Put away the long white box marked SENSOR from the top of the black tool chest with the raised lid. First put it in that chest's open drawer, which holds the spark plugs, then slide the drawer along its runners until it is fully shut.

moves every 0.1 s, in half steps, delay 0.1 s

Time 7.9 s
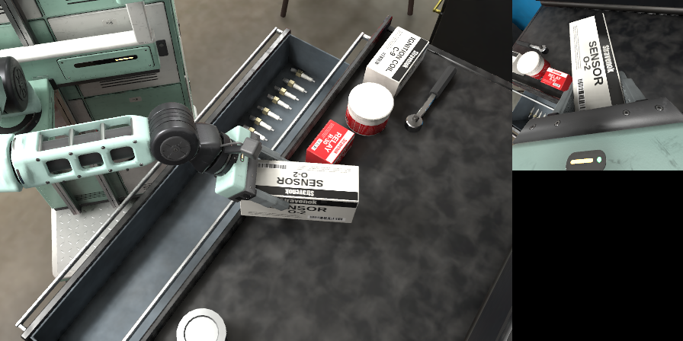C561 R508721364576564497495500400069e381687355

R450502574500454500500
R448504574500456500500
R448504575500456500500
R448504574500454500500
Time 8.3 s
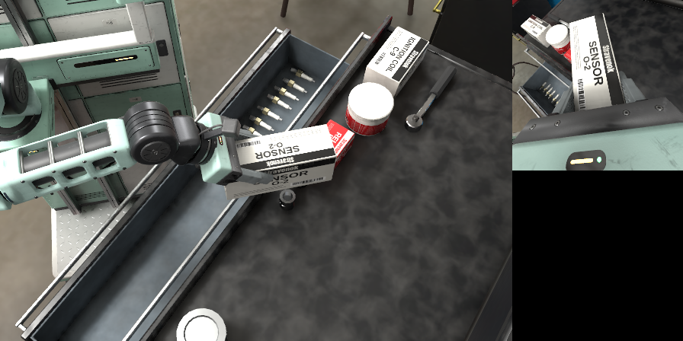C561 R499722377574565518524500403069e374694348

R448502574500454500500
R448502574503454499500
R446504575502456501500
R447508573500456500500
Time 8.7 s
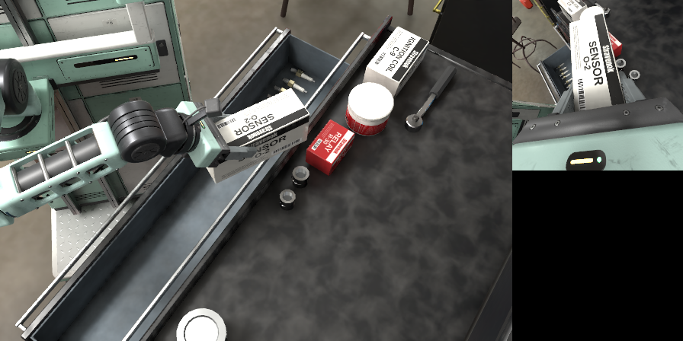C561 R489722391566564539551500414069e372704343

R446520575500454500500
R447536571500454500500
R451568564502460501500
R459594554502466501500
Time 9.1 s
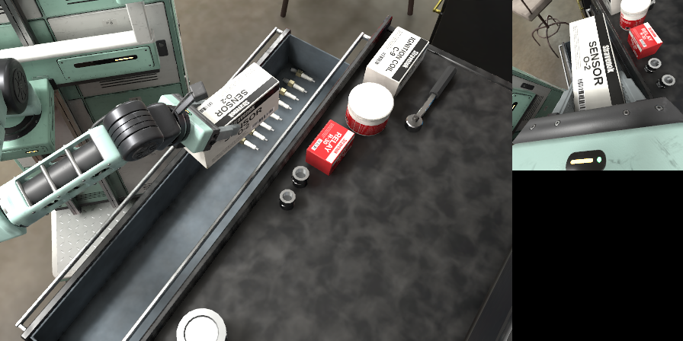C561 R479727403552565556574499432069e373714340

R471616537502476501500
R483622523500486500500
R493626510500494500500
R496628505
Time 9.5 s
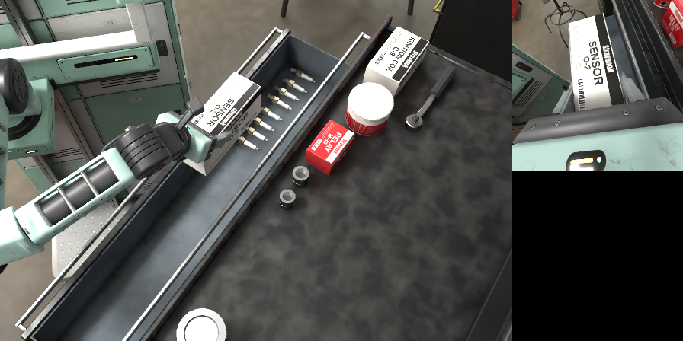C561 R474749410544564563582500443069e374728337

R499628502
R499626502
R499626502
R499628502
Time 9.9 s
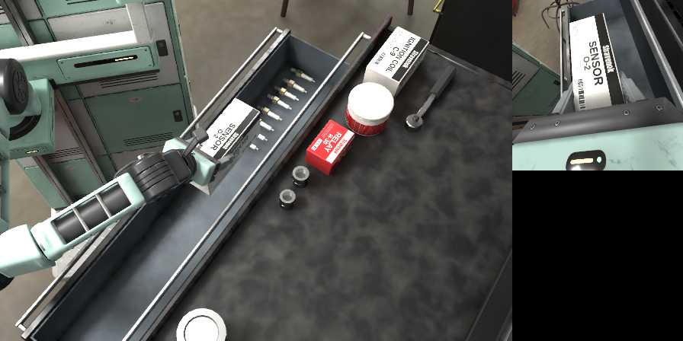C561 R474773410543564563583500444069e373742336

R499626502e492582508
R499624502
R499618502
R500610500
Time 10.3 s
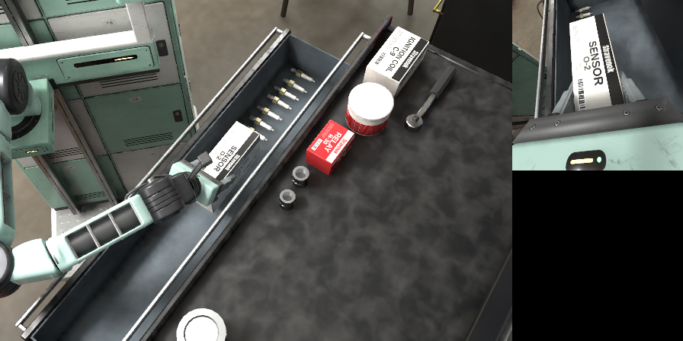C561 R474797410543564563583500444069e371757337

R500586500
R500560500
R497534501
R499516502
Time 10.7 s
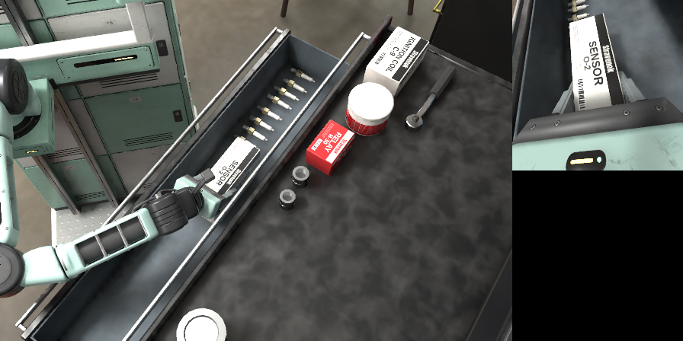C561 R474813410543564563583500444069e371767339

R499504502
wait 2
R499502502500500500540
R499502502500500500540
R499502502500500500540
R499502502500500500540
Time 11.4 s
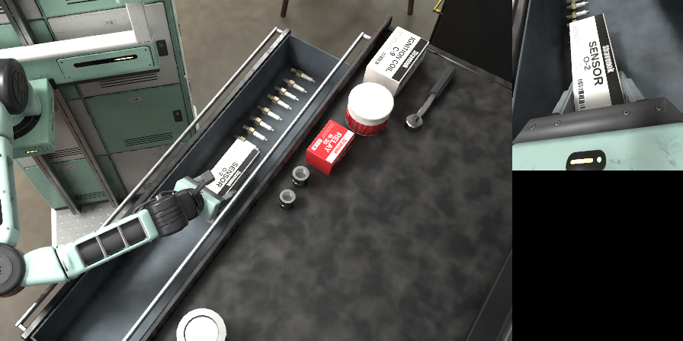C561 R474814410543564563583500444069e371768340

R502500501500500500536
R502498501
R501484503
R501460507497500503500
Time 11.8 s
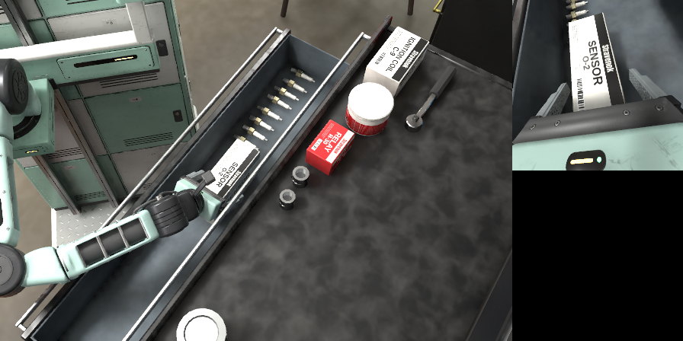C561 R474814410543564563583500444109e371768340

R503428514494500504500
R502404520491498505500
R490400537491496505500e530420491
R473418562491490505500
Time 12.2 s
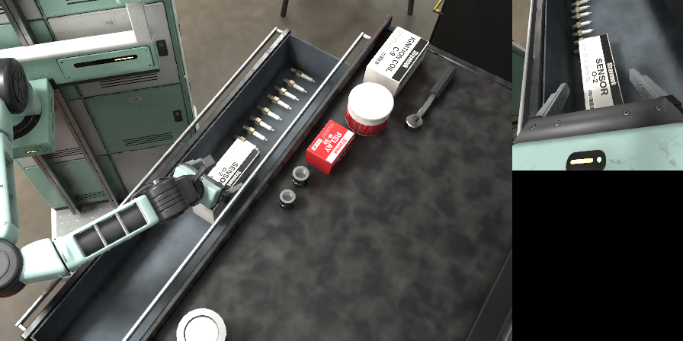C561 R474801412541568561583500444110e374758338

R453448589493486506500
R438476604494482504500
R432496608497480503500
R428504611497480501500e543484512
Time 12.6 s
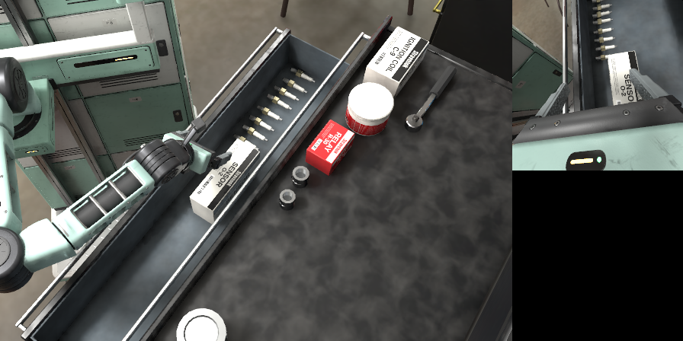C561 R465792428533572561588500452110e380746338

R430504611497480501500e554488517
R428502611495480502500e565488522
R431502609495480502500
R431504609497480503500
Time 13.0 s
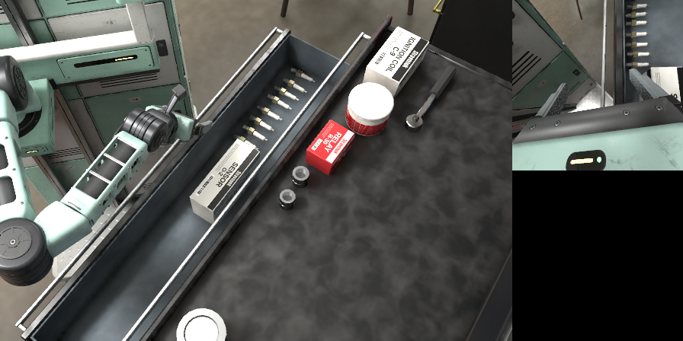C561 R452793449525574563593500464110e389743340

R437520601497482501500e584516543
R450546585497484501500e574544541
R467566562497488501500e555564535
R488568534
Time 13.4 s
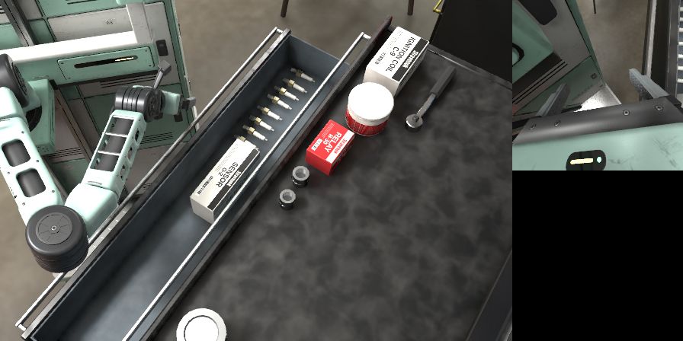C561 R441798467517575563597500474110e405745347

R499554513
R503530503
hold
hold
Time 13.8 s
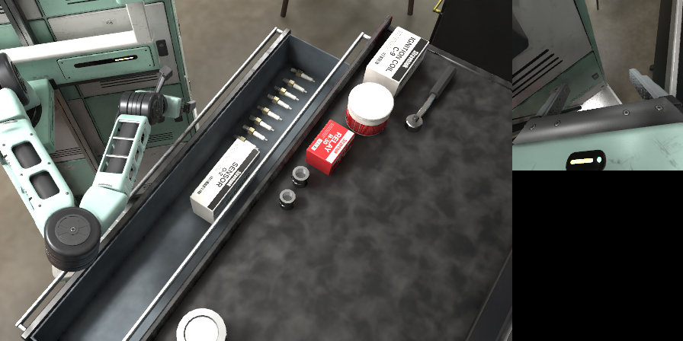C561 R440807469516576564597500476110e408754351

R500498500
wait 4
R502500501
hold
hold
hold
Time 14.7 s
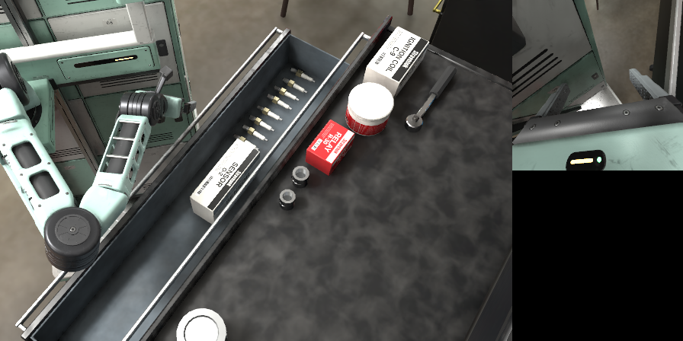C561 R440807469516576563597500476110e408754351

R515498491500502500500
R531496479503506499500
R549496467503510499500
R558498462505514498500
R578498451505520498500e470502483
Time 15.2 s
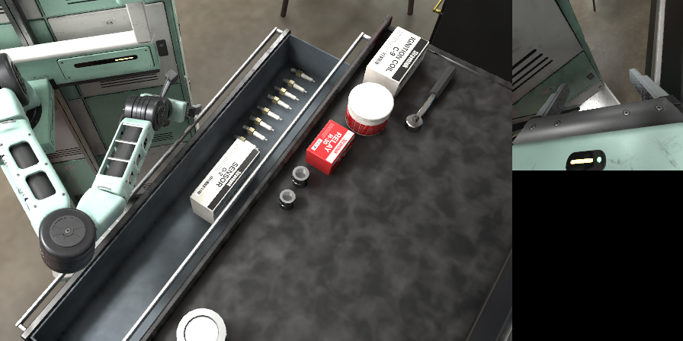C561 R444807466518575564596500473108e406752349

R595498437506528496500e463508480
R600498430508530497500e464512482
R601500428508532497500e471512487
R603500429508532497500e478512490
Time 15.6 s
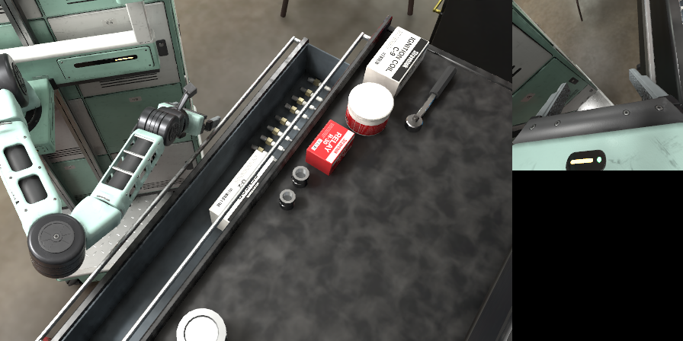C561 R460806457528572564592500460108e401753346

R600500430508532497500e485516495
R602498431508530497500e488520497
R600498430506530496500
R595498432505530493500
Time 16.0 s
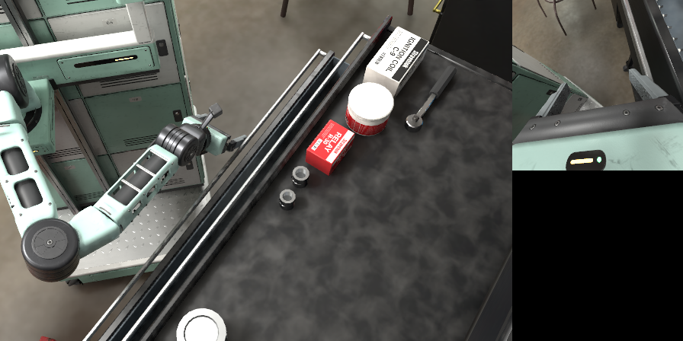C561 R478806445541568561583501444108e399755345

R586498437505528493500
R567498451504522495500
R547498466503514497500
R525500483503508499500
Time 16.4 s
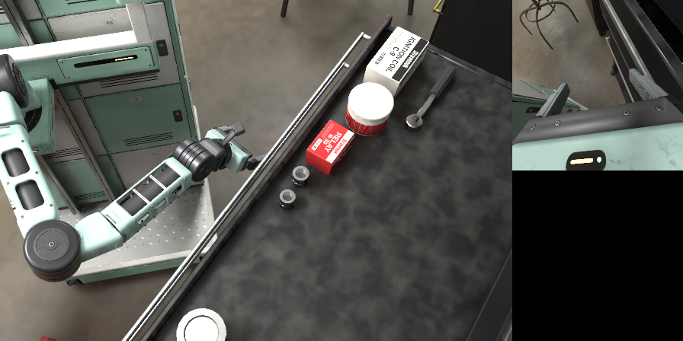C561 R494806434552564556573500432109e399757346

R510500491
hold
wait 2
R503500497
R507500494
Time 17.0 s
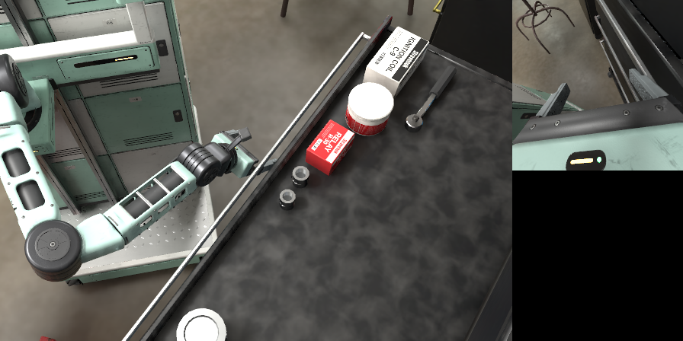C561 R497806432554563555571500430109e399758346

R509500493
R512500492
R509500493500502500500
R509500493
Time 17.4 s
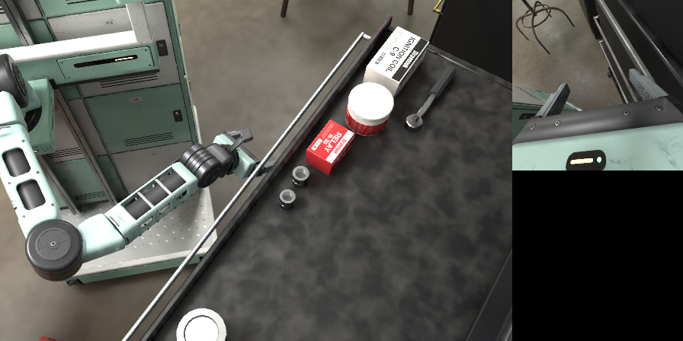C561 R498806431554563555571500430109e400758347

R509500495
R510498498
R511498496
R499500502
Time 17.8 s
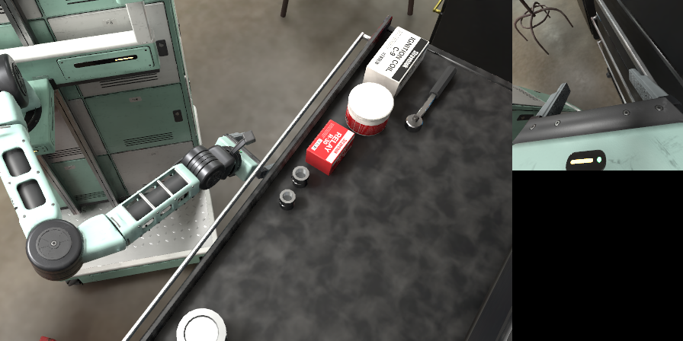C561 R499806430555563555571500429108e400757347

R499498502
hold
hold
hold
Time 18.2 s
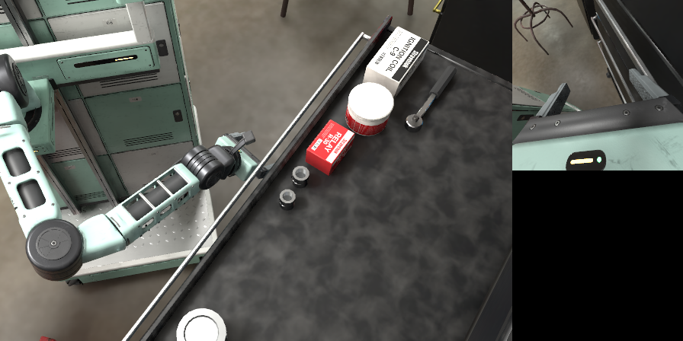C561 R499806430555563555570501429109e400757347

hold
R498498504
R488490512497496501500
R473482523497492501500
R454470535497488503500
R440466542497486503500
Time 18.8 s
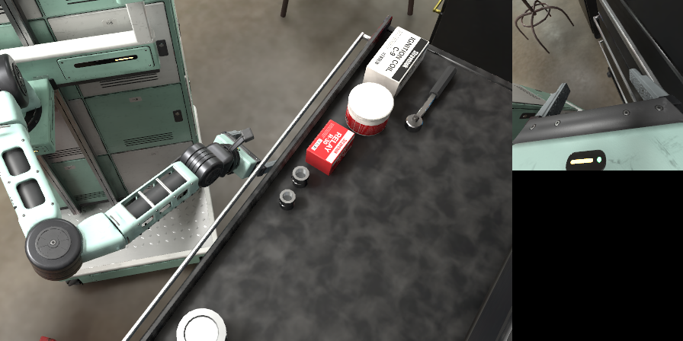C561 R497804432553564555572500431110e400756346

R436462546496484505500
R437464545496484505500e496470494
R447470538497486503500
R459478528497490503500
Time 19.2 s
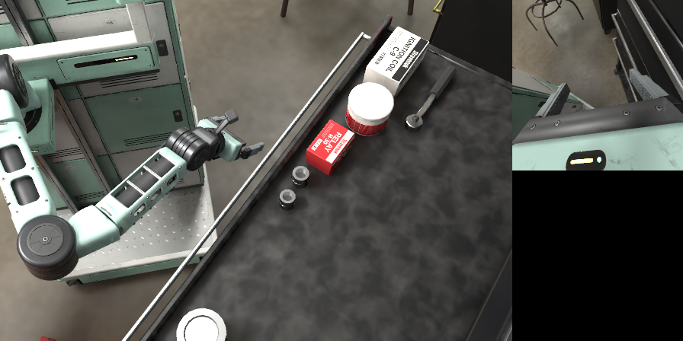C561 R486798439547566558578500438110e399749345

R477486518
R492492509499496502500
hold
hold
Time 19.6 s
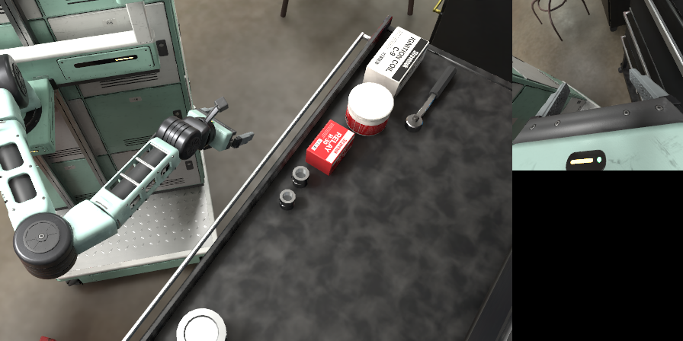C561 R480795443543568560581500441110e399747345

hold
hold
hold
R499500502
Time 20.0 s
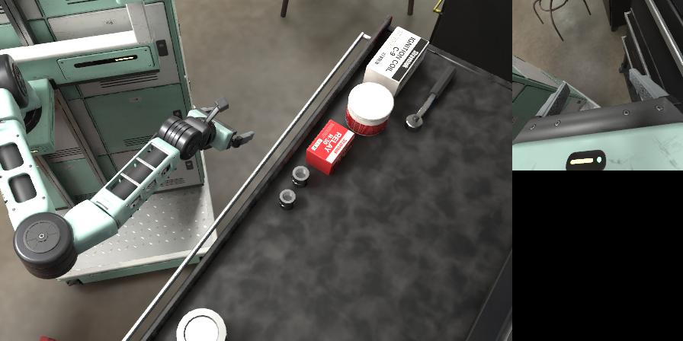C561 R481795443543568560581500442110e399747345

hold
hold
hold
hold
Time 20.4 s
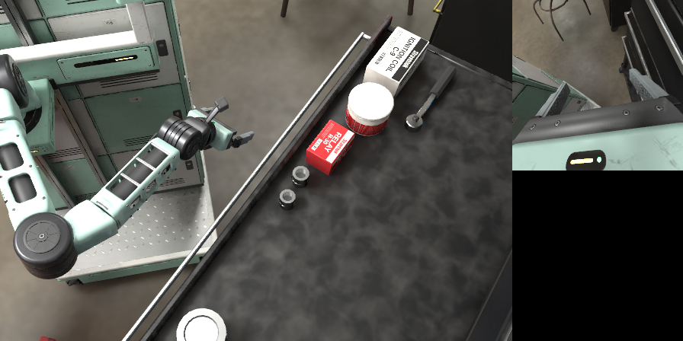C561 R480795443543568560581501442110e399747345

hold
hold
hold
hold
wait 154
done
